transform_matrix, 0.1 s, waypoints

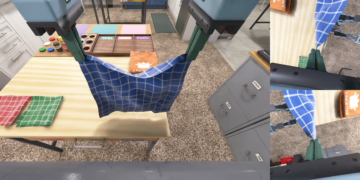R 430 -138 1112, 0 0 -100, 100 -1 0, 2. L 429 134 1110, 0 0 -100, -100 1 0, 2. Base. Head 0 53. Camera 200 -2 1269, 61 0 -80, 0 -100 0
right matrix: 0.005 1.000 0.003 0.430 1.000 -0.005 -0.001 -0.138 -0.001 0.003 -1.000 1.112; gripper: 0.002
left matrix: -0.006 -1.000 0.004 0.429 -1.000 0.006 0.000 0.134 0.000 -0.004 -1.000 1.110; gripper: 0.002
base: 0.000 0.000 0.000
head: -0.001 0.921

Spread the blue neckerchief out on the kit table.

right matrix: 0.005 1.000 0.002 0.429 1.000 -0.005 -0.004 -0.137 -0.004 0.002 -1.000 1.112; gripper: 0.000
left matrix: -0.006 -1.000 0.003 0.430 -1.000 0.006 -0.002 0.135 0.002 -0.003 -1.000 1.110; gripper: 0.005
base: -0.001 0.022 -0.002
head: 0.000 0.925
